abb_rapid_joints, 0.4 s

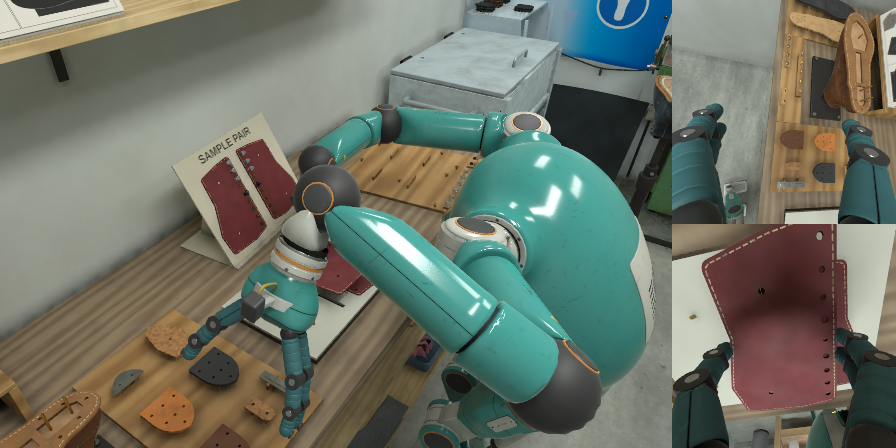R joints 116 18 -68 85 -91 96 15, 421 128 892, -1 -1 -100, -24 -97 1, 112, tips 0 -66 147, 12 62 148, -12 65 147. L joints 117 146 -62 119 -94 104 -5, 244 625 1129, 19 54 -82, 98 -7 19, 126, tips 0 75 145, 12 -74 147, -12 -74 147. Torso joints 392. Base. Camera -18 894 1611, 37 -72 -58, -89 -46 0
T_ROB_R: MoveAbsJ [115.6,17.9,-68.3,84.7,-90.5,96.4,15.2], vmax, fine, tool0;
T_ROB_R: g_MoveTo 112.4;
T_ROB_R: Set_thumb [0.0,-66.1,146.8];
T_ROB_R: Set_index [11.5,61.7,147.7];
T_ROB_R: Set_middle [-11.5,65.0,147.2];
T_ROB_L: MoveAbsJ [116.9,146.5,-62.1,119.1,-93.9,104.1,-5.4], vmax, fine, tool0;
T_ROB_L: g_MoveTo 126.1;
T_ROB_L: Set_thumb [0.0,75.1,145.4];
T_ROB_L: Set_index [11.5,-74.1,146.5];
T_ROB_L: Set_middle [-11.5,-74.1,146.5];
Set_torso [392.1];
Set_base [0.0,0.0,0.0];

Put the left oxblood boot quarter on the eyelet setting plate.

T_ROB_R: MoveAbsJ [122.1,0.4,-68.9,59.5,-91.2,94.4,9.3], vmax, fine, tool0;
T_ROB_R: g_MoveTo 97.5;
T_ROB_R: Set_thumb [0.0,-33.9,149.3];
T_ROB_R: Set_index [11.5,40.8,149.5];
T_ROB_R: Set_middle [-11.5,39.1,149.6];
T_ROB_L: MoveAbsJ [116.9,146.5,-62.1,119.1,-93.8,104.1,-5.4], vmax, fine, tool0;
Set_base [-0.2,0.1,0.0];
